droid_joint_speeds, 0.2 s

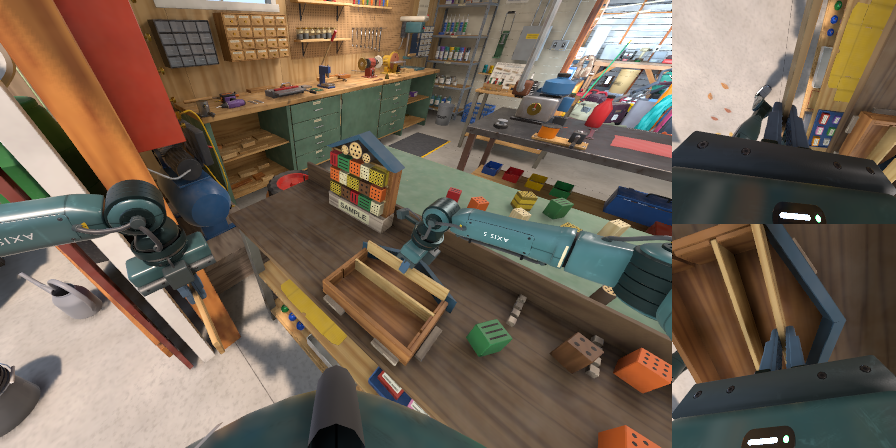R joints 72 40 -89 83 -102 66 -1, 540 -192 76, 14 15 -98, 70 -71 -1, 7. L joints 99 66 -105 122 -91 82 -85, 377 271 190, 1 0 -100, 64 -77 1, 7. Torso joints 469. Base. Head 0 40. Camera 114 0 587, 77 0 -64, 0 -100 0

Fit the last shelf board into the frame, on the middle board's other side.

[-0.04, 0.03, 0.00, 0.04, -0.04, -0.07, 0.02, 1.00, 0.00, 0.00, 0.00, 0.00, 0.00, 0.00, 0.00, 1.00, 0.000, 0.000, 0.000, 0.00, 0.00, 0.00]
